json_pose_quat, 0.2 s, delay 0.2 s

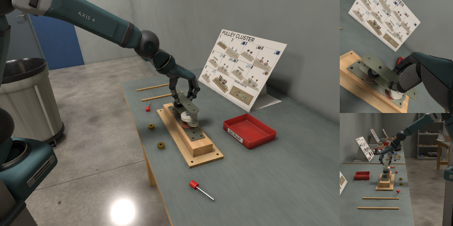R 367 -483 148, 2 0 -100, 49 -87 0, 29, tips 14 24 124, 21 67 126, 4 68 125. Base. Camera -323 -593 505, 84 20 -51, 19 -98 -7
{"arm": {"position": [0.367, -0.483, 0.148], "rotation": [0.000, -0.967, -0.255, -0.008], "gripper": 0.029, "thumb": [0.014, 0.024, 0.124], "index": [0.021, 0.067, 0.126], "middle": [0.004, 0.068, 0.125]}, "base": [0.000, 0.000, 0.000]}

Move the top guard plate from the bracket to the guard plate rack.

{"arm": {"position": [0.381, -0.475, 0.151], "rotation": [0.001, -0.963, -0.268, -0.009], "gripper": 0.014, "thumb": [0.017, 0.045, 0.118], "index": [0.020, 0.053, 0.122], "middle": [0.004, 0.062, 0.123]}}
